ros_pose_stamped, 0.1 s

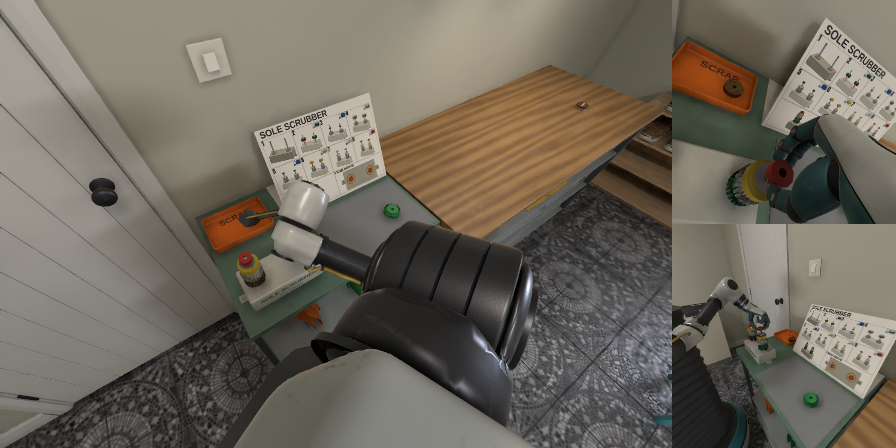R 339 -366 192, 0 0 -100, 75 -66 0, 25, tips 15 28 124, 24 68 125, 6 68 125, -11 42 56, -22 42 51. Base. Head -57 52. Camera 30 -68 750, 33 -51 -79, -84 -54 0
pose: {position: {x: 0.3390, y: -0.3659, z: 0.1920}, orientation: {x: -0.910, y: -0.415, z: 0.001, w: 0.002}}
gripper: {position: 0.0250}
thumb: {thumb_x: 0.0150, thumb_y: 0.0277, thumb_z: 0.1239}
index: {index_x: 0.0240, index_y: 0.0675, index_z: 0.1249}
middle: {middle_x: 0.0064, middle_y: 0.0679, middle_z: 0.1249}
ring: {ring_x: -0.0105, ring_y: 0.0421, ring_z: 0.0562}
little: {little_x: -0.0221, little_y: 0.0420, little_z: 0.0507}
base: {forward: 0.0000, left: 0.0000, turn_left: 0.000}
head: {pan: -0.998, tilt: 0.911}

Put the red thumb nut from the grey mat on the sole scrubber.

pose: {position: {x: 0.3395, y: -0.3655, z: 0.1889}, orientation: {x: -0.910, y: -0.415, z: 0.000, w: 0.002}}
gripper: {position: 0.0103}
thumb: {thumb_x: 0.0158, thumb_y: 0.0367, thumb_z: 0.1219}
index: {index_x: 0.0230, index_y: 0.0633, index_z: 0.1240}
middle: {middle_x: 0.0063, middle_y: 0.0636, middle_z: 0.1233}
ring: {ring_x: -0.0107, ring_y: 0.0423, ring_z: 0.0561}
little: {little_x: -0.0218, little_y: 0.0420, little_z: 0.0505}
base: {forward: -0.0001, left: 0.0000, turn_left: 0.000}
head: {pan: -0.995, tilt: 0.911}
